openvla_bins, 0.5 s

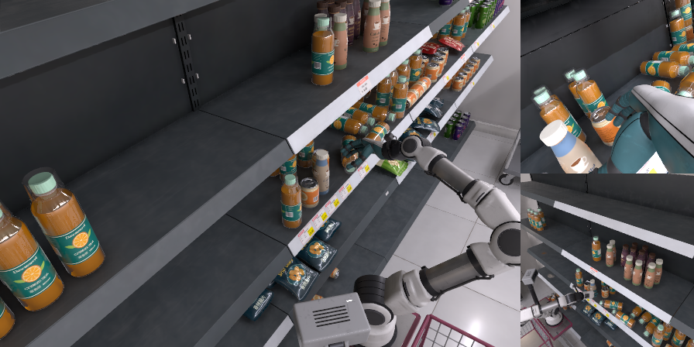R 301 -52 1318, -79 50 35, -2 -60 80, 76, tips 15 2 124, 21 93 125, 4 92 125, -12 93 122. Camera 916, -9 -79 -60

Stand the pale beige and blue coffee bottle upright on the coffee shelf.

83 160 151 128 129 126 201 128 128 128 128 128 128 128 128 128 128 128 128
